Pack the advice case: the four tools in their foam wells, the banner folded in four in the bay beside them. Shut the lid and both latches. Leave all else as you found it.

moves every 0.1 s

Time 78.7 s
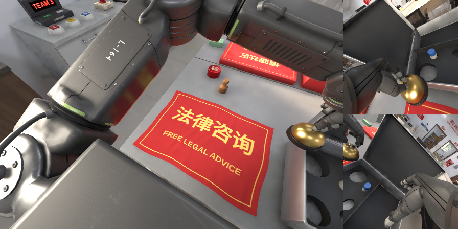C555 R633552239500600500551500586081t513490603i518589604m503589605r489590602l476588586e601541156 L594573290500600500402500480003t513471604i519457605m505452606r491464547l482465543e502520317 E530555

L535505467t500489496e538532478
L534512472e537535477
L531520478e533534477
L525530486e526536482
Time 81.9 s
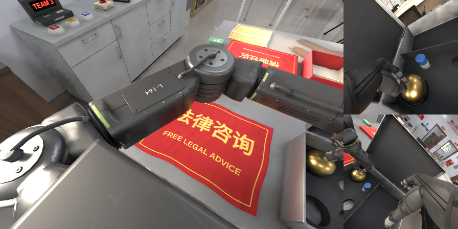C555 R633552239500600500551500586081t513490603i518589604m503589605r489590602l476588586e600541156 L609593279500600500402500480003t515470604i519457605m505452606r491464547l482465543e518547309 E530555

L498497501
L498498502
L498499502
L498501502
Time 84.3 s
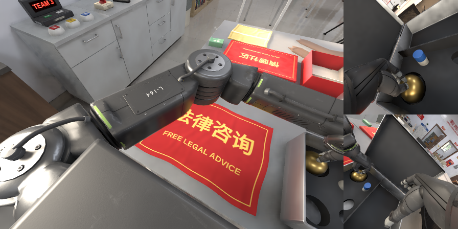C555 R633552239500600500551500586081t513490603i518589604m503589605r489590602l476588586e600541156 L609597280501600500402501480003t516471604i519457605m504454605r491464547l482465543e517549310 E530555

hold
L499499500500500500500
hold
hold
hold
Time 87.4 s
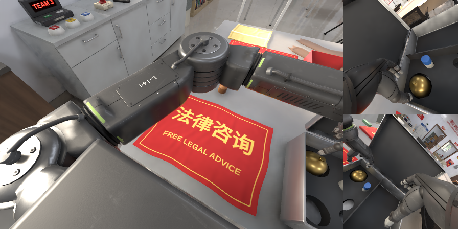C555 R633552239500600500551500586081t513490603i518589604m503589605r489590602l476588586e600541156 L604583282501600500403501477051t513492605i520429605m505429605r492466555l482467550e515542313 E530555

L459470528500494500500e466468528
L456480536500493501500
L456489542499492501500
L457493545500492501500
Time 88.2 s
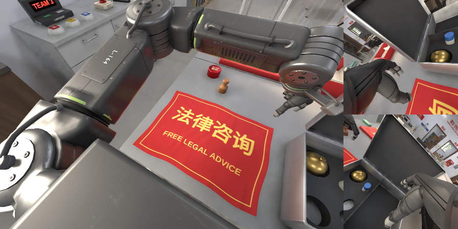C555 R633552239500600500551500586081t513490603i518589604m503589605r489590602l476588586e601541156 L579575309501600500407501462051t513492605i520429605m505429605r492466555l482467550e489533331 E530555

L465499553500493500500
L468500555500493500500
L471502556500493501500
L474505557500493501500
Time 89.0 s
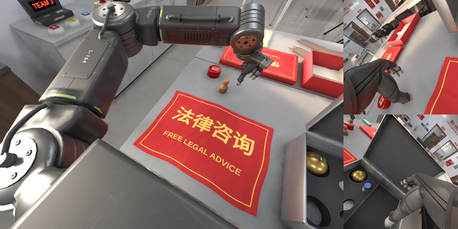C555 R633552239500600500551500586081t513490603i518589604m503589605r489590602l476588586e601541155 L564578345500600500414500449051t513492605i520429605m505429605r492466555l482467550e469538338 E530555

L484515557501493500500e490519504
L485519553501493500500e491519503
L487521541e493515502
L490520527
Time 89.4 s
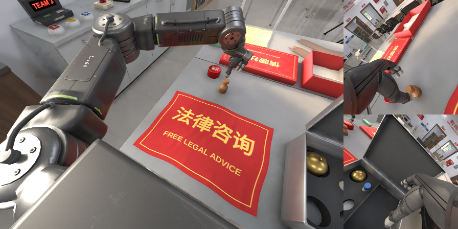C555 R633552239500600500551500586081t513490603i518589604m503589605r489590602l476588586e601541155 L560584360500600500418500443051t513492605i520429605m505429605r492466555l482467550e465543339 E530555

L494514514
hold
hold
hold
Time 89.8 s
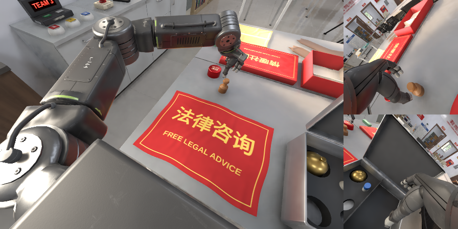C555 R633552239500600500551500586081t513490603i518589604m503589605r489590602l476588586e601541155 L559587363500600501418500443051t513492605i520429605m505429605r492466555l482467550e465544340 E530555

L499500500
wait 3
L499505500
L499512500
L499522502
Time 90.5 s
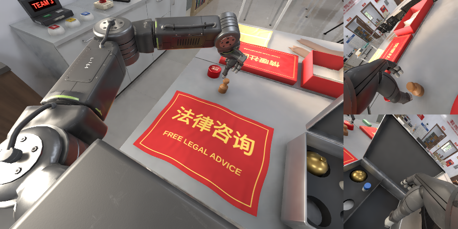C555 R633552239500600500551500586081t513490603i518589604m503589605r489590602l476588586e601541155 L559588363500600500418500443051t513492605i520429605m505429605r492466555l482467550e465545340 E530555

L499527503
L499526502
L499521501
L499513500
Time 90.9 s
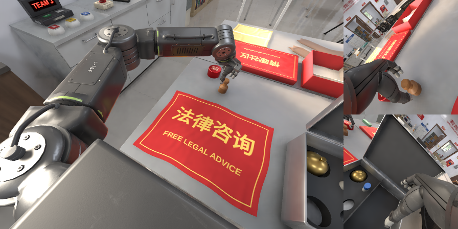C555 R633552239500600500551500586081t513490603i518589604m503589605r489590602l476588586e601541155 L559596364500600501418500443051t513492605i520429605m505429605r492466555l482467550e465549340 E530555

hold
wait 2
L499499500
hold
Lt500497500i500504500m500503500
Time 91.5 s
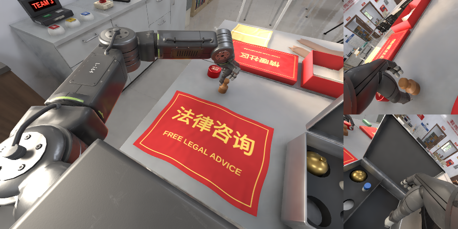C555 R633552239500600500551500586081t513490603i518589604m503589605r489590602l476588586e601541155 L559598364500600501418500443051t513492605i520429605m505429605r492466555l482467550e465550340 E530555

Lt500494500i500506500m500505500
Li500506500m500505500
Lt500495500i500505500m500505500
Lt500496500i500505500m500505500
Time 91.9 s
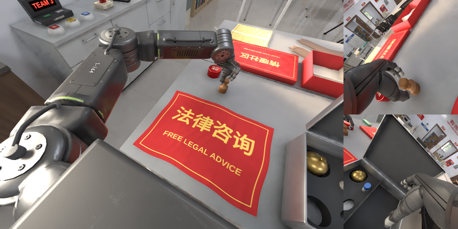C555 R633552239500600500551500586081t513490603i518589604m503589605r489590602l476588586e601541155 L559598364500600501418500443038t513486605i520436605m505435605r492466555l482467550e465550340 E530555

Lt500496500m500505500
Lt500496500i500504500m500505500
Lt500496500i500504500m500505500
Lt500496500i500504500m500505500
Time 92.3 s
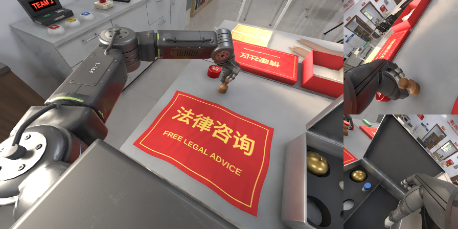C555 R633552239500600500551500586081t513490603i518589604m503589605r489590602l476588586e601541155 L559598364500600501418500443028t513481605i520441605m505442605r492466555l482467550e465550340 E530555

Lt500495500i500504500m500505500
Lt500495500i500504500m500505500
Lt500498500i500504501m501500500
Lt500500499i500504500m500500499
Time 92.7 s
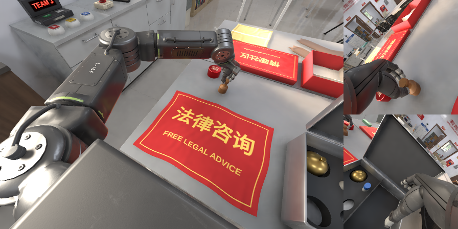C555 R633552239500600500551500586081t513490603i518589604m503589605r489590602l476588586e601541155 L559598364500600501418500443023t513479605i520445606m505444606r492466555l482467550e465550340 E530555

Lt500494499i499501500m500504499
Lt501488497i499502498m500506498r500500498l501500498
Lt501490498i499501499m500504499
Lt501490498i499503499m500505499r500500497
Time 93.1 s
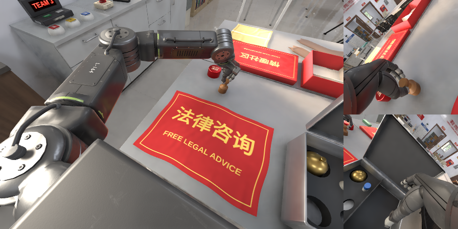C555 R633552239500600500551500586081t513490603i518589604m503589605r489590602l476588586e601541155 L559598364500600501418500443021t513478604i520444605m505445605r492466553l482467549e465550340 E530555

Li499504499m500505498l501500498
Lt500490498m500506498r500500498
Lr500500498l500500498
Li500504499r500500498l500500498
L499500500t500489497r500500498
Lr500500498l500499498
Lr500499498
Lt500489497i499505499m499506498l500499498
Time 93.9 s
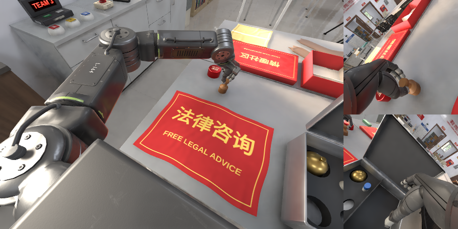C555 R633552239500600500551500586081t513490603i518589604m503589605r489590602l476588586e601541155 L559598364500600501418500443020t513478604i520445605m506445605r492466549l482466544e465550340 E530555

Lr500499499
Lt500488497r500499499l500499499
Lm500507498
hold
L499495499
L499485498t500487496i499505498m500507497r499499499
L500472492
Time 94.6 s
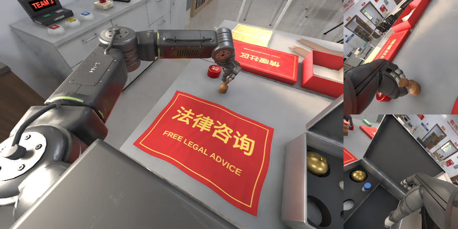C555 R633552239500600500551500586081t513490603i518589604m503589605r489590602l476588586e601541155 L559597364500600501418500443020t513477604i520445605m505445606r492465547l482465543e465550340 E530555

L502460483500501500500e500478499
L505457470500503500500
L509461458500504500500
L512469449500505500500
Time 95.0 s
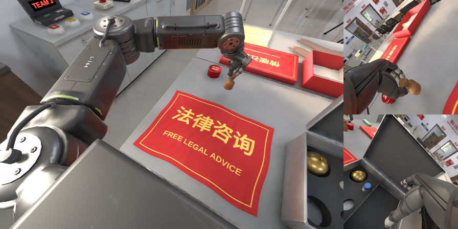C555 R633551239500600500551500586081t513490603i518589604m503589605r489590602l476588586e601541155 L561585356500600501417501445020t513477604i519445605m505445605r491464547l482465543e466543339 E530555

L513476443499505500500
L513482441499505500500
L513486439499504500500
L513488439500504500500e522487494
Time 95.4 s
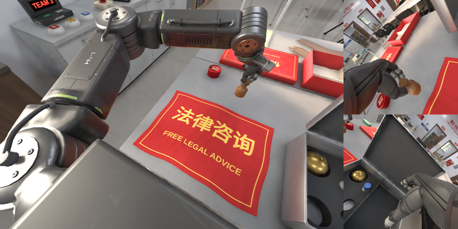C555 R633551239500600500551500586081t513490603i518589604m503589605r489590602l476588586e601541156 L566578338500600501414501449020t513477604i519445605m505445605r491464547l482465543e470539338 E530555

L515490439500504500500e524477491
L516490440500505500500e528474488
L518491441500505500500e531476486
L519491441499505500500e533473482
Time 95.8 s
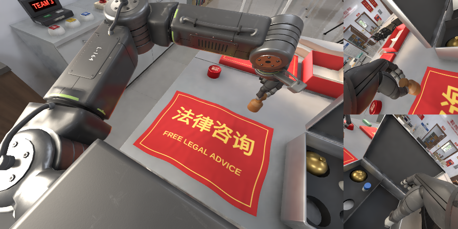C555 R633552239500600500551500586081t513490603i518589604m503589605r489590602l476588586e601541155 L570576322500600501412501453020t513477604i519445605m505445605r491464547l482465543e479533335 E530555

L520492440499505500500e534475480
L520493441500505500500e536480478
L520493441500505500500e537486477
L521494443500506500500e538489475
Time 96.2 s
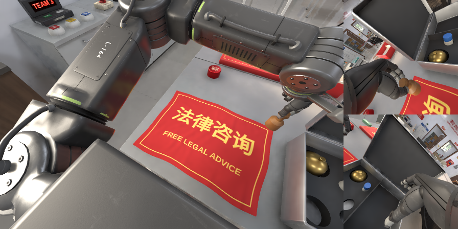C555 R633552239500600500551500586081t513490603i518589604m503589605r489590602l476588586e601541156 L577573301500600501409500458020t513477604i519445605m505445605r491464547l482465543e490526328 E530555

L524494443499506500500e538483469
L526495443499506499500e539483465
L527495442500505499500
L528497442500505499500
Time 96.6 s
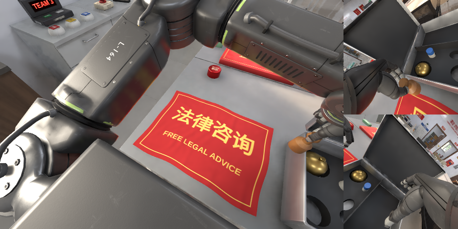C555 R633552239500600500551500586081t513490603i518589604m503589605r489590602l476588586e601541156 L586572283500600500407500464020t513477604i519445605m505445605r491464547l482465543e502520318 E530555

L530500443
L532503444500503499500
L532507448500503499500e538507455
L525507461
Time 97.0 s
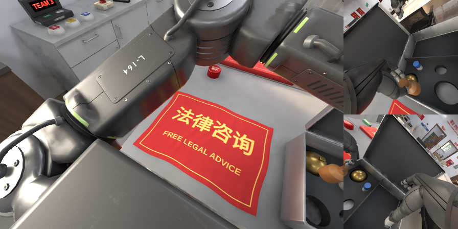C555 R633552239500600500551500586081t513490603i518589604m503589605r489590602l476588586e601541156 L596573265500600501406500467020t513477604i519445605m505445605r491464547l482465543e514521305 E530555

L514504477
hold
hold
hold
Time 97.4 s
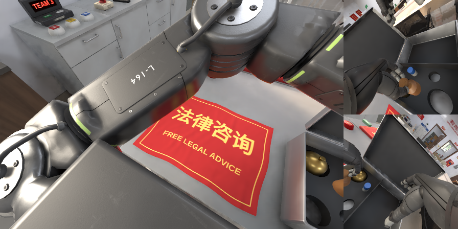C555 R633552239500600500551500586081t513490603i518589604m503589605r489590602l476588586e601541156 L599574260500600501405500468020t513477604i519445605m505445605r491464547l482465543e518522300 E530555

hold
hold
hold
L498499501500499500500 B500500498
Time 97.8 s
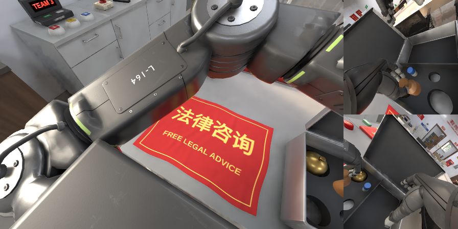C555 R633552239500600500551500586081t513490603i518589604m503589605r489590602l476588586e601541156 L600574260500600500405501468020t513477604i519445605m505445605r491464547l482465543e518522300 E530555

L497499503 B500500496
L497499505500498500500 B500500494
L496500507500498500500t500488497i500505499m500508496 B500500493
L495500509500498500500 B500500491
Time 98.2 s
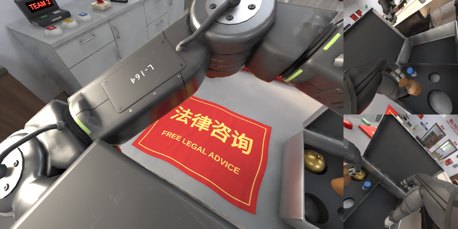C555 R633552239500600500551500586081t513490603i518589604m503589605r489590602l476588586e601541156 L599574261500600500406500467020t513477604i520445605m505445605r491464547l482465543e517522301 E530555

L494499510500497500500 B500500488
L494499512500497500500 B500500486
L493499513500496500500 B500500485
L492499515500496500500 B500500484
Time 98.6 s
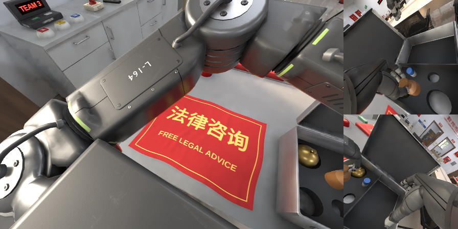C555 R633552239500600500551500586081t513490603i518589604m503589605r489590602l476588586e601541156 L598574264500600500407500464019t512478604i520445605m505446604r491464547l482465543e516522303 E530555

L491499517500495500500 B500500483
L490499518500495500500 B500500481
L490499519500494500500 B500500480
L489499520500494500500 B500500479
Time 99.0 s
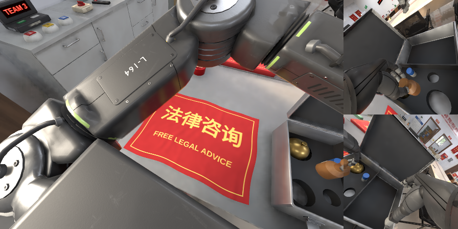C555 R633552239500600500551500586081t513490603i518589604m503589605r489590602l476588586e601541156 L595574270500600500409500459019t512478604i520445605m505446604r491464547l482465543e513521307 E530555

L488499521500494500500 B500500478
L487499521500494500500 B500500477
L486499521500494500500 B500500476
L486499522500494500500e488495511 B500500476
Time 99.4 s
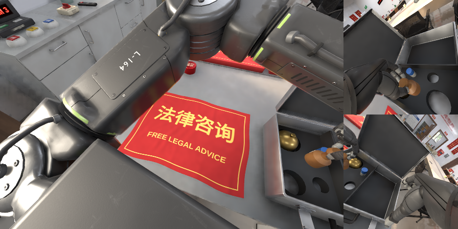C555 R633552239500600500551500586081t513490603i518589604m503589605r489590602l476588586e601541156 L592574277501600500412500453019t512478604i520445605m505446604r491464547l482465543e509521311 E530555

L485499522500493500500 B500500476
L485499522501493500500 B500500476
L484499522500493501500 B500500475
L484499522500493501500 B500500475
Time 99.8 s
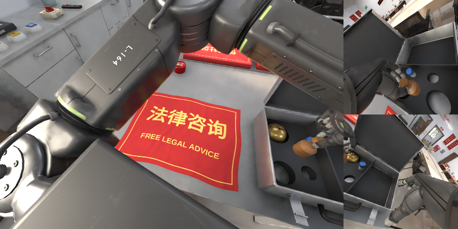C555 R633552239500600500551500586081t513490603i518589604m503589605r489590602l476588586e600541156 L588574284501600500416501446019t512478604i520445605m505446604r491464547l482465543e505520315 E530555

L484499521500493501500 B500500476
L484499520500494500500 B500500477
L484499519500494500500 B500500477
L484499519500494500500 B500500478
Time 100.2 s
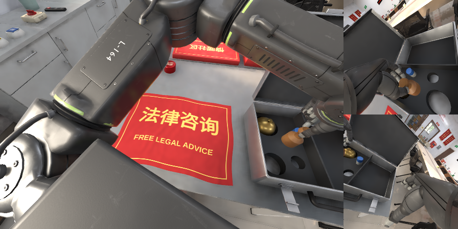C555 R633552239500600500551500586081t513490603i518589604m503589605r489590602l476588586e600541156 L583574291500600500420500441019t512478604i520445605m505446604r491464547l482465543e501519318 E530555

L484500518500494500500 B500500479
L484500516501494500500e487496507 B500500481
L485499515500495500500e488496506 B500500482
L486499514500495500500 B500500483
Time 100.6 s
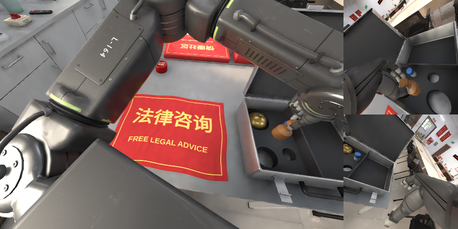C555 R633552239500600500551500586081t513490603i518589604m503589605r489590602l476588586e600541156 L578574296500600500423500436019t512478604i520445605m505446604r491464547l482465543e496518321 E530555

L487499513500496500500 B500500484
L488499511500496500500 B500500486
L489499510500496500500 B500500487
L490499508t501487497m500506498 B500500489
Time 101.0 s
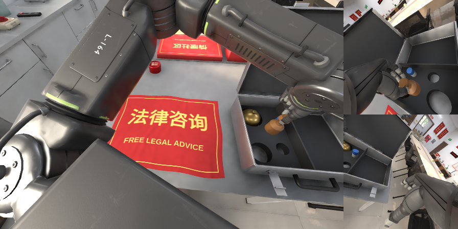C555 R633552239500600500551500586081t513490603i518589604m503589605r489590602l476588586e601541156 L575574300500600500427500432019t512478604i520445605m505446604r491464547l482465543e493518323 E530555

L491499507501497500500 B500500491
L492499506 B500500493
L494499504500498500500 B500500495
L496499503
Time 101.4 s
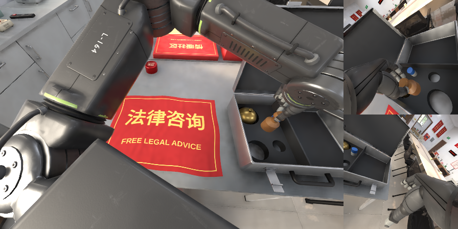C555 R633552239500600500551500586081t513490603i518589604m503589605r489590602l476588586e601541156 L573574302500600501428501430019t513477605i520445605m505446605r491464547l482465543e491518324 E530555

B500500499
hold
hold
L500499499
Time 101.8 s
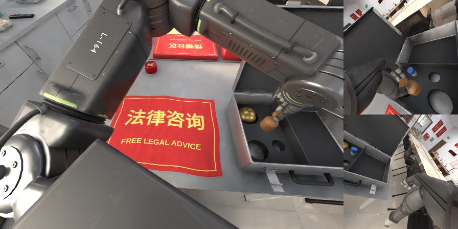C555 R633552239500600500551500586081t513490603i518589604m503589605r489590602l476588586e601541156 L572574303500600500429500430019t513477605i520445605m505446605r491464547l482465543e490518324 E530555

L504500496500501500500e506495494
L510501492500502500500e511489487
L518504487500503500500e518487481
L525508483500504500500
